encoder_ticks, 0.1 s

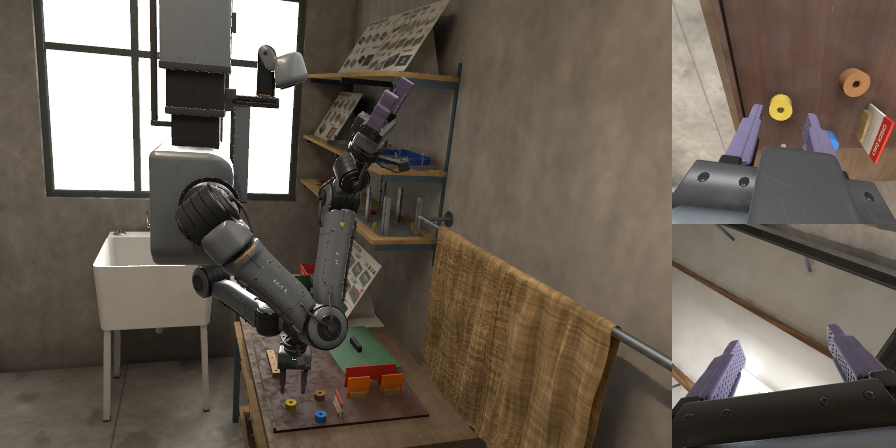R joints 42 7 -21 136 49 -5 -39, 395 -308 923, 26 -46 85, 53 80 27, 94. L joints -5 7 -53 99 36 -90 99, 275 16 72, 0 0 -100, 99 -14 0, 48. Torso joints 626. Base. Camera 86 -1277 914, 20 95 -25, 98 -19 8
2523,2129,1806,3590,2606,1989,1600,94,1990,2132,1449,3179,2456,1019,3176,48,626,0,0,2048

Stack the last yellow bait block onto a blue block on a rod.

2522,2129,1806,3590,2606,1989,1600,94,1990,2116,1443,3157,2456,1033,3180,48,626,0,0,2048
